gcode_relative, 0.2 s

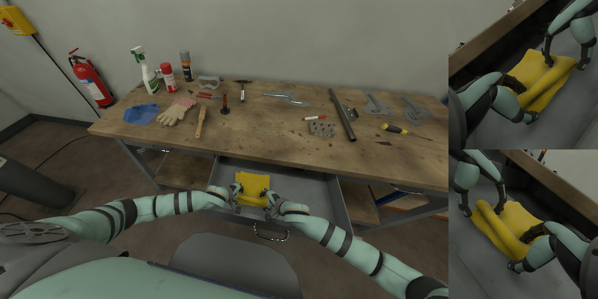R 366 -100 23, -3 26 -96, 97 23 3, 49, tips 12 10 104, 18 68 106, 3 73 105. L 369 13 26, -3 -26 -97, -97 23 -3, 49, tips 13 -10 104, 18 -69 105, 3 -72 105. Base. Head 12 48. Camera 94 16 702, 61 14 -78, 21 -98 -1

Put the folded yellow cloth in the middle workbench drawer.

T1 G91 G1 X0.0 Y0.0 Z0.0 A0.0 B0.0 C0.0 S45.2
T1 M100 (index) -0.2 -1.9 0.0
T1 M100 (middle) -0.1 -1.6 -0.3
T2 G91 G1 X0.0 Y-0.4 Z1.2 A0.0 B0.0 C0.0 S46.3
T2 M100 (middle) 0.4 1.5 -0.3
